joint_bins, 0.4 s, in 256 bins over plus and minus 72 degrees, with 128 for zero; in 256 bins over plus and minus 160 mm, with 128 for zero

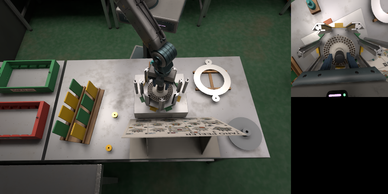R joints 8 53 48 103 -52 49 -113, 523 226 140, 0 0 -100, 2 100 0, 46. Torso joints 597. Base. Camera 917 293 848, -40 -15 -90, -30 95 -3

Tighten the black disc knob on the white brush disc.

126 126 125 128 131 126 137 42 128 128 128 128
